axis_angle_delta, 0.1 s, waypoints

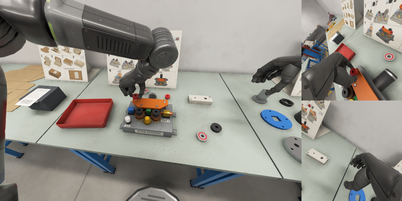R 527 -349 153, 1 14 -99, 100 4 2, 58, tips 15 11 124, 21 83 126, 4 83 125, -12 84 122, -27 85 109. L 472 124 108, 0 0 -100, -18 -98 -1, 13, tips 15 -27 125, 15 -65 126, 6 -45 63, -10 -43 56, -22 -42 51. Base. Head 8 35. Camera 169 10 396, 69 11 -71, 14 -99 -3

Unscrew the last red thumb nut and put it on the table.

right position: 0.0 0.0 0.0; rotation: -0.73 -0.40 -0.55 0.2; gripper: 5.8; thumb: 0.0 0.0 0.0; index: 0.0 0.0 0.0; middle: 0.0 0.0 0.0; ring: 0.0 0.0 0.0; little: 0.0 0.1 0.0
left position: 0.0 0.0 1.1; gripper: 0.0; thumb: 0.0 -0.6 -0.1; index: 0.1 0.8 -0.2; middle: 0.0 0.1 0.1; ring: 0.0 0.1 0.1; little: 0.1 0.1 0.1
base: 0.0 0.0 0.0
head: 0.3 0.3
